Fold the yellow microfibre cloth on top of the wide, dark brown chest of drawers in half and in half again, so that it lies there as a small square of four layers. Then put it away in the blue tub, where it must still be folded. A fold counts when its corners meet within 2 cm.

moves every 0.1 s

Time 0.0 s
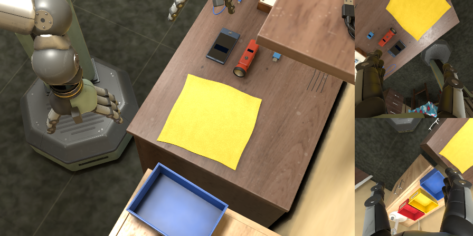C565 R450707345500600500596500529126t500425645i523574647m500574647r477574647e379625371 L516706420500600500404500471126t500576645i523426647m500426647r477426647e507606491

R498499501 L499499501
hold
L499499502500499500500
L500500502499497500500
L501501503498494501500
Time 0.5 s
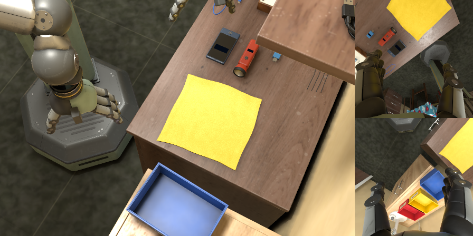C565 R449707345499600501596500529126t500425645i523574647m500574647r477574647e379625372 L516706420499600499405499468126t500576645i523426647m500426647r477426647e507607492

L502502505498492501500
L503502506498490502500
L504503506498489502500
L504505506497487503500e507515512
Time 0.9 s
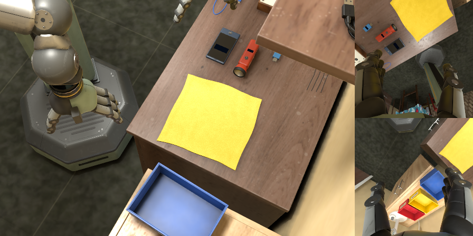C565 R450707345499600501596500529126t500425645i523574647m500574647r477574647e379625372 L518708422497600495412495453126t500576645i523426647m500426647r477426647e508610496

L504507507497485503500e509519515
L503508507497484504500e509520514
L502510506497483505500e508521514
L501512505497482506500e509524513
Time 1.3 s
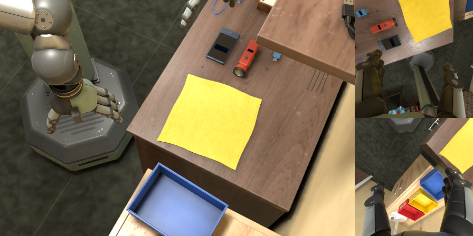C565 R450707345499600501596500529126t500425645i523574647m500574647r477574647e379625371 L520712424492599490424487436126t500576645i523426647m500426647r477426647e511619504

L499514504498481507500e510526512
L497515503498481507500e510528510
L495517501499481508500e511530508
L493519498499481509500e511531505
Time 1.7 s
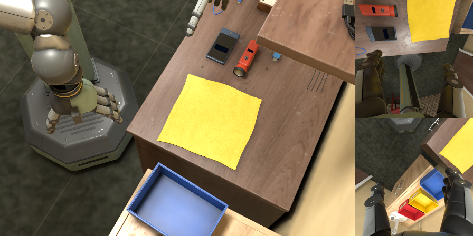C565 R449707345499600501596500529126t500425645i523574647m500574647r477574647e379624371 L518720425483597483451477416126t500576645i523426647m500426647r477426647e515631509

L491519495500482509500e512533502
L488519493501482509500e513536499
L486519491502483509500e513535496
L485519489503484509500e512530492
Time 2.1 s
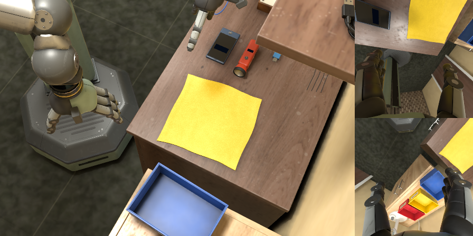C565 R450707345499600501596500529126t500425645i523574647m500574647r477574647e379624371 L513729421474594479479474406126t500576645i523426647m500426647r477426647e520645509

L483518487504485509500e512528487
L481517485504485508500e511529484
L481515484505486507500e512527483
L482513484506488506500e511522477
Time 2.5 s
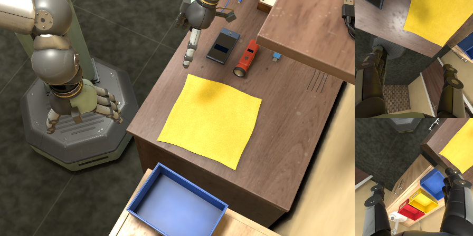C565 R450707345499600500596500529126t500425645i523574647m500574647r477574647e379625371 L506736414468593480503480402126t500576645i523426647m500426647r477426647e525657504

L482511484507489505500e512517475
L483510484507489504500e510514474
L485507485507489502500e509509474
L487506486508490500500e508506473
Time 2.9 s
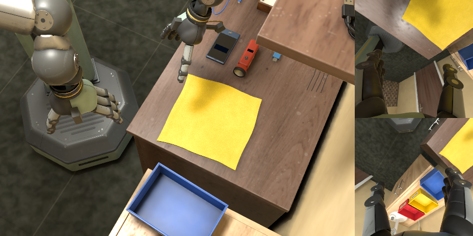C565 R450707345499600500596500529126t500425645i523574647m500574647r477574647e379625372 L499740407466593485520492402126t500576645i523426647m500426647r477426647e529663493

L490504487508490499500e507504472
L492503489507491498500e506502474
Re503500501 L495501490507491496500e504496475
L498500491507491495500e503492475
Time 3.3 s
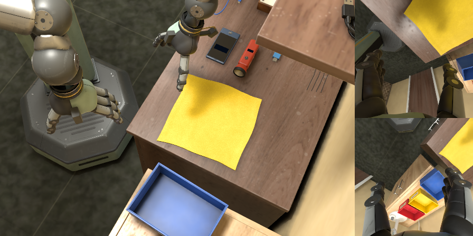C565 R450707345499600501596500529126t500425645i523574647m500574647r477574647e379624371 L497742403470595490531500405126t500576645i523426647m500426647r477426647e531664482

L502498491507490493500e503489475
L503497493506490493500e502487479
L505496495505491493500e501487482
L507495496504492493500e499486482
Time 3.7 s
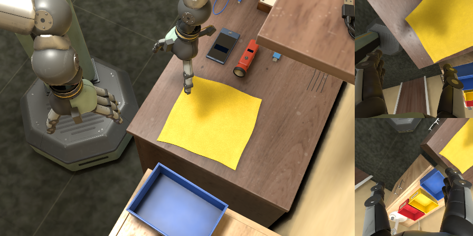C565 R449707345499600501596500529126t500425645i523574647m500574647r477574647e379624372 L500741399483598496547504412126t500576645i523426647m500426647r477426647e532658473

L508495497504492493500e500487485
L508495498503492493500e499487487
L508494498502493494500e498486489
L508494499502494494500e498488490
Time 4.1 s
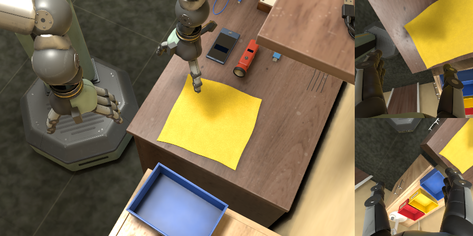C565 R450707345499600501596500529126t500425645i523574647m500574647r477574647e379624372 L505739398493600498557503418126t500576645i523426647m500426647r477426647e532653468

L507494499502494495500e499491492
L506495500501495496500e498491493
L505496500501497496500
L503497501501498497500
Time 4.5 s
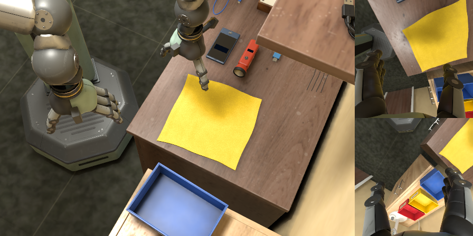C565 R450707345499600501596500529126t500425645i523574647m500574647r477574647e379624372 L508737398498600500562501422126t500576645i523426647m500426647r477426647e531649465

L501497501
L499498500500499499500
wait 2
L499499501
hold
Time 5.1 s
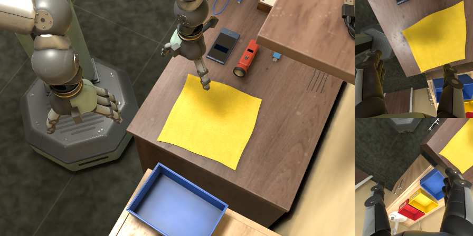C565 R450707345499600501596500529126t500425645i523574647m500574647r477574647e379624372 L508737398500600500563500423126t500576645i523426647m500426647r477426647e531648465

L499501500500499500500t500497500i500503500m500503500r500503500
L498504497499495500500t500493500i500507500m500507500r500507500
L498507494499492500500t500490500i500509500m500509500r500509500
L498510493500491500500t500490500i500510500m500510500r500510500
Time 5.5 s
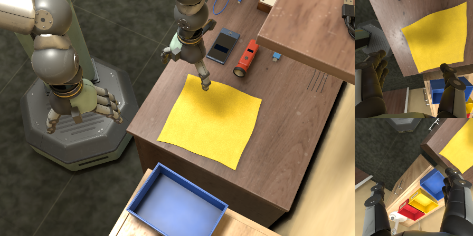C565 R450707345499600500596500529126t500425645i523574647m500574647r477574647e379624372 L508740396500600500569500428115t500567645i523434647m500434647r477434647e531649464

L498513493500490500500t500491500i500510500m500510500r500510500
L498514493500490500500t500492500i500511500m500511500r500511500
L498514494500491500500t500494500i500511500m500511500r500511500
L498514495500491500500t500494500i500511500m500511500r500511500
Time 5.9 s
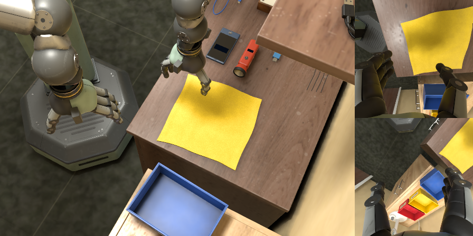C565 R450707345499600501596500529126t500425645i523574647m500574647r477574647e379624372 L508747393500600500579500439093t500559646i523448647m500448647r477448647e531650459

L498514496500491500500t500494500i500511500m500511500r500511500
L499514497500490500500t500492499i500511500m500511500r500511500e499501491
L499515498500490500500t500491499i500511500m500511500r500511500e500504493
L498514499499491500500t500491500i500512500m500512500r500512500e500510494
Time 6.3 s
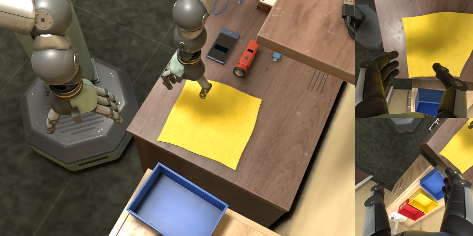C565 R449707345499600500596500529126t500425645i523574647m500574647r477574647e379624372 L508753391500600500587500451072t500551645i523461647m500461647r477461647e530651455

L499513500500491500500t500490500i500511500m500511500r500511500e501511496
L499511500500490500500t500490500i500505500m500505500r500505500
L499507500500492500500t500490500i500504500m500504500r500504500
Lt500490500
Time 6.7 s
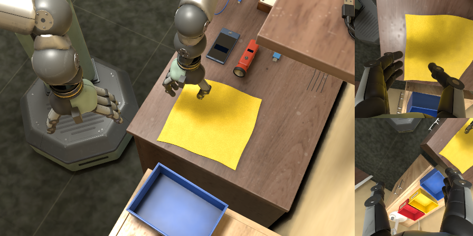C565 R450707345499600501596500529126t500425645i523574647m500574647r477574647e379624372 L508758391499600500592501462056t500541645i523468647m500468647r477468647e531654454

Lt500497500i500501500m500501500r500501500
Lt500495499i500504499m500504499r500504499
L499499501t500499500i500501500m500501500r500501500
Lt500495500
Lt500494500i500502500m500502500r500502500
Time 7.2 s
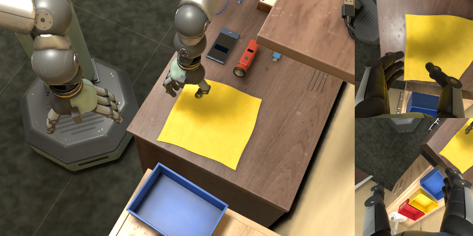C565 R450707345499600501596500529126t500425645i523574647m500574647r477574647e379624372 L508758391499600500593501462046t500534645i523470647m500470647r477470647e531655454

L498498501t500487498i500506499m500506499r500506499
Lt500498500i500499500m500499500r500499500
L498498501
hold
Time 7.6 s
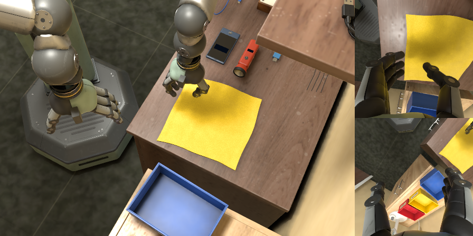C565 R450707345499600501596500529126t500425645i523574647m500574647r477574647e379624372 L507758391499600500593501462041t500530645i523471647m500471647r477471647e531654454

hold
L499501501
L499513498500501499500
L499527494500502499500
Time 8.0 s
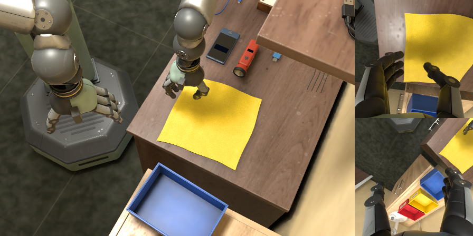C565 R449707345499600500596500529126t500425645i523574647m500574647r477574647e379624372 L507762390500600500592500461043t500531645i523470647m500470647r477470647e530655453

L499534493499502500500
L499533494499502500500
L499525498
L499516500
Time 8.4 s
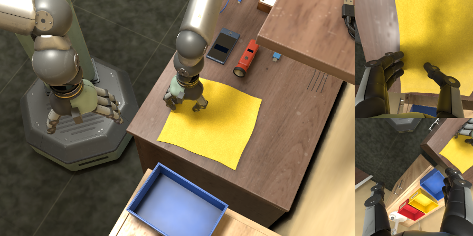C565 R450707345499600501596500529126t500425645i523574647m500574647r477574647e379624372 L507775388500600500591500459043t500531645i523470647m500470647r477470647e529660446

L499508501
L499503501
L499501500
L499502500t500501500
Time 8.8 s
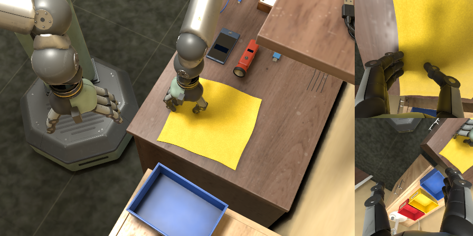C565 R449707345499600500596500529126t500425645i523574647m500574647r477574647e379624372 L507777388500600500591500459043t500531645i523470647m500470647r477470647e529662445

hold
R499500501 Lt500499500i500502500m500502500r500502500
L500501500i500501500m500501500r500501500
L502501499t500494499i500503500m500503500r500503500
L503501499t500490498i500505499m500505499r500505499
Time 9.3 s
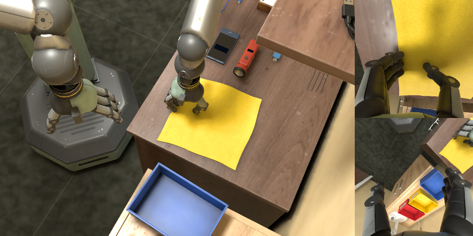C565 R450707345499600501596500529126t500425645i523574647m500574647r477574647e379624372 L508777387500600500591500459039t500528644i523471647m500471647r477471647e529662445

L503502499t500489498i500507499m500506499r500506499
L503501499t500491498i500506499m500506499r500506499
L503501500t500493498i500506499m500506499r500506499
L504501500t500494498i500505499m500505499r500505499
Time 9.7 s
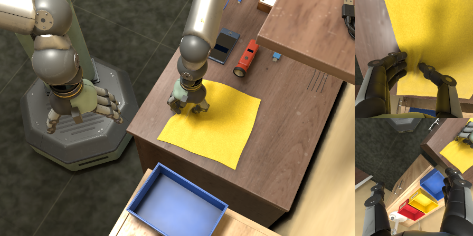C565 R450707345499600501596500529126t500425645i523574647m500574647r477574647e379624372 L510777387500600500591500459024t500519643i523477645m500477645r477477646e529662445

L504501499t500495499i500505500m500505500r500505500
L503501499t500496500r500504500
L502501500t500497500i500503500m500503500
Lt500497500i500504500m500504500r500503500
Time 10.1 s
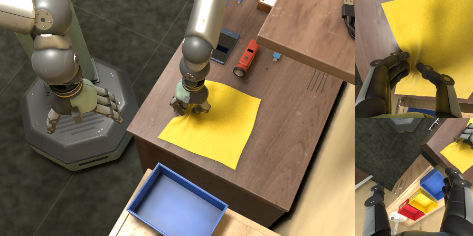C565 R450707345499600500596500529126t500425645i523574647m500574647r477574647e379624372 L511777386500600500591500459015t500514642i523481645m500481645r477482645e529662445

Lt500497500r500503500
Lt500497500i500503500m500503500r500503500
Lt500497500i500503500m500503500r500503500
Lt500497499i500503500m500503500r500503500
Lt500497499i500503500m500503500r500503500
Lt500496499i500503500m500503500r500503500
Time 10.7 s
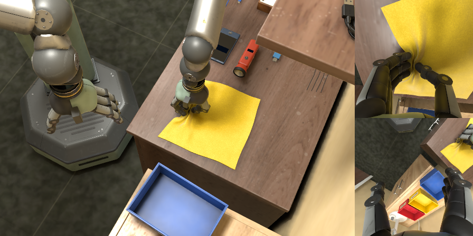C565 R450707345499600501596500529126t500425645i523574647m500574647r477574647e379624372 L511777386500600499591500459007t500511642i523487645m500486645r477487645e529662445

hold
Li500502500m500503500r500502500
Lt500497499i500502500m500504499r500502500
L500500501e500506500
L500499501t500496499i500502500r500502500e500508502
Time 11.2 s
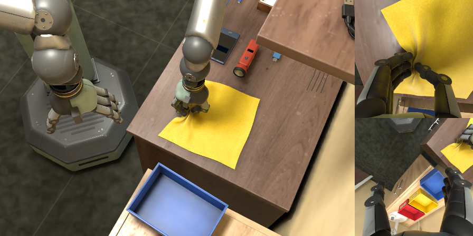C565 R450707345499600501596500529126t500425645i523574647m500574647r477574647e379624372 L511777386500600500591500459006t500510642i523488645m500486645r477489645e529663445

L500498501
L502496501i500502500m500504499
L504493499501500500500m500505499r500502500
L507489497501500501500
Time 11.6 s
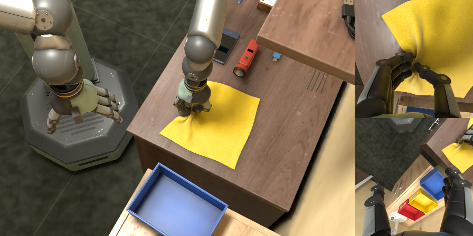C565 R450707345499600501596500529126t500425645i523574647m500574647r477574647e379624372 L513776385500600501591501459004t500508642i523490645m500487646r477490645e529663446

L511487495t500496499i500502500
L516487493501500502500
L519488492501500503500m500506498r500501499
L519492492t500496499r500502500
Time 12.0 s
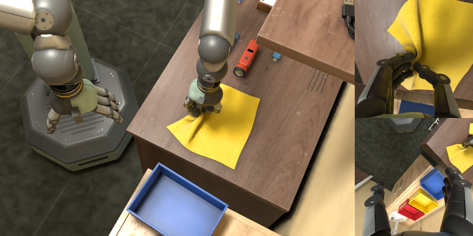C565 R450707345499600501596500529126t500425645i523574647m500574647r477574647e379624372 L520771382496600502591504459003t500508642i523491645m500487646r477491645e529661446

L519496492501500502500i500502500
L518499492501500502500
L517501492t500495498i500502499m500507498
L515502494500500500500r500501499
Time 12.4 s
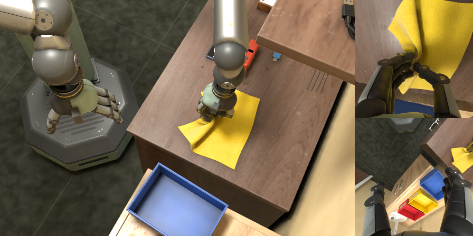C565 R450707345499600501596500529126t500425645i523574647m500574647r477574647e379624372 L528771379494600503591507459003t500507642i523492645m500487646r477492645e528662442

L511502495
L505501498
Lr500501500
hold
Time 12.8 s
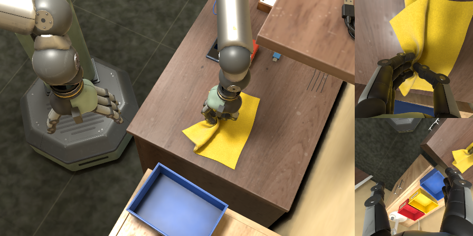C565 R450707345499600501596500529126t500425645i523574647m500574647r477574647e379624372 L531772377494600503591507459003t500507642i523493644m500487646r477493645e528662440

hold
hold
L501500500
L502501500m500507498
L500501500t500504501i500493502m500499500r500492502
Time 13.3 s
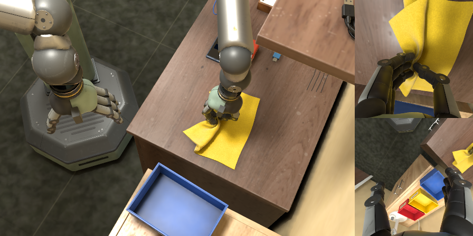C565 R450707345499600501596500529126t500425645i523574647m500574647r477574647e379624372 L532772377494600503591507459003t500507642i523493644m500487647r477494645e527662440

L499500500500500500500t500520503i500482503m500486501r500479503
Lt500526503i500476502m500479500r500474502
Lt500526502m500483500
Lt500519500i500484499m500486499r500485499
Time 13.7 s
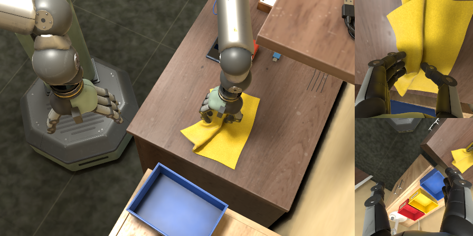C565 R450707345499600501596500529126t500425645i523574647m500574647r477574647e379624372 L532772377494600503591507459034t500524645i523475647m500472647r477473647e527663440

hold
Li500494500
Lr500498500
hold
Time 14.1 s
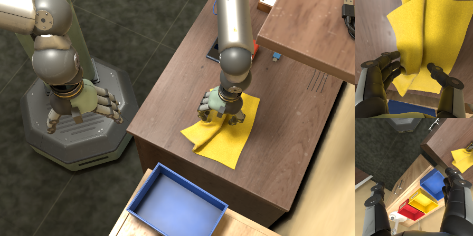C565 R450707345499600501596500529126t500425645i523574647m500574647r477574647e379624372 L532772377494600503591507459059t500539645i523463647m500462646r477463646e527663440

L498498502500500499500
L496494503497500494500
L494490504494500487500
L492491504493500484500
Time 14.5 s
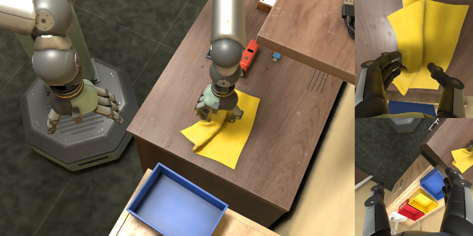C565 R450707345499600501596500529126t500425645i523574647m500574647r477574647e379624372 L531770378506600497591493459059t500539645i523463647m500462646r477462647e529661444

L491494504493500484500
L492499504494500485500e502506506
L493502503494500486500
L495502502496500491500
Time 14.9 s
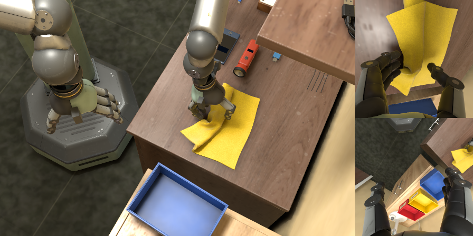C565 R450707345499600501596500529126t500425645i523574647m500574647r477574647e379624372 L528770379527596488587470461059t500539645i523463647m500462646r477462647e530663448

hold
hold
hold
R498499501 L506500497
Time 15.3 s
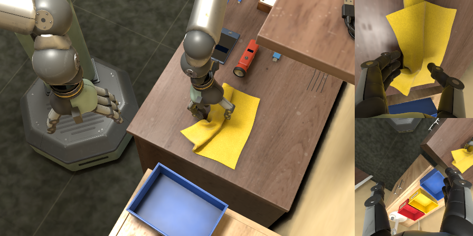C565 R450707345499600501596500529126t500425645i523574647m500574647r477574647e379624372 L528770379528595487587469461059t500539645i523463647m500462646r477462647e530663448

L513502493
L515501491
L516499491
L517498490
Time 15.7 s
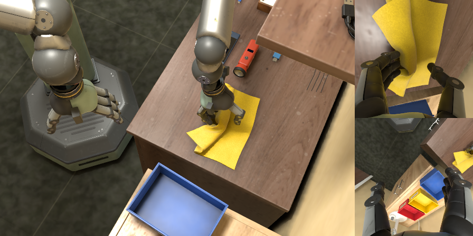C565 R450707345499600501596500529126t500425645i523574647m500574647r477574647e379624372 L536771374528595488587470461059t500539645i523463647m500462646r477462647e529663446

L517497491
L516497491
L514498492
L508498496
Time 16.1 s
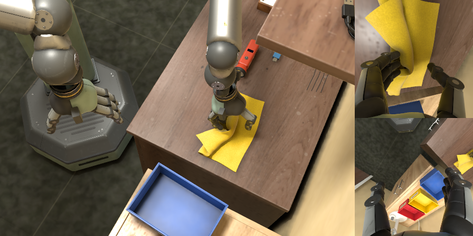C565 R450707345499600501596500529126t500425645i523574647m500574647r477574647e379624372 L543770371528595488587470461059t500539645i523463647m500462646r477462647e529663444

hold
L499498501
hold
hold
L496499502
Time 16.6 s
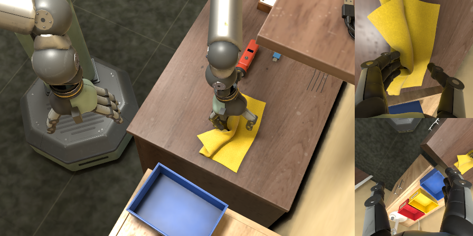C565 R450707345499600501596500529126t500425645i523574647m500574647r477574647e379624372 L543770371528595488587469461059t500539645i523463647m500462646r477462647e529663444

L492500504
L489500505
L489500505
L490499505
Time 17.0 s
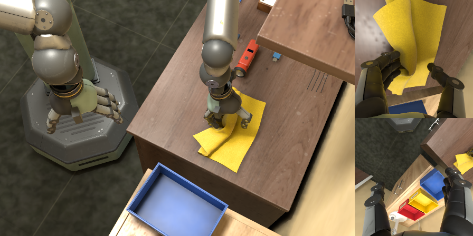C565 R450707345499600501596500529126t500425645i523574647m500574647r477574647e379624372 L539771372528595487587469461059t500539645i523463647m500462646r477462647e529664445

L491499504
hold
L497499501
hold
hold
